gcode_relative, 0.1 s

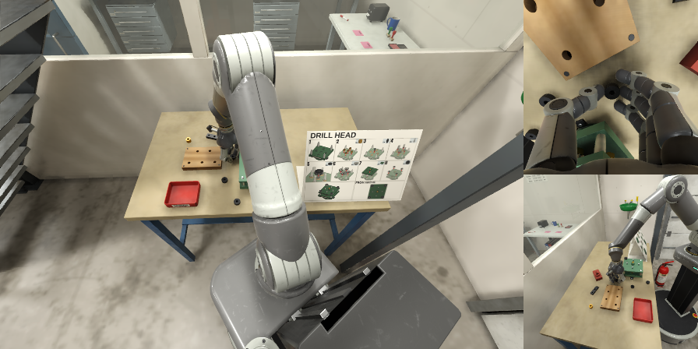R 599 -151 33, 0 -2 -100, 44 -90 2, 23, tips 0 -22 176, 30 16 177, 0 24 179, -30 17 177. Base. Head -36 55. Camera -1 114 795, 46 -34 -82, -59 -81 0

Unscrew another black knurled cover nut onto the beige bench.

G91 G1 X-0.1 Y-0.2 Z-3.2 A-0.2 B-0.1 C-0.3 S7.9
M100 (thumb) 0.0 -1.2 1.3
M100 (middle) 0.0 2.9 1.0
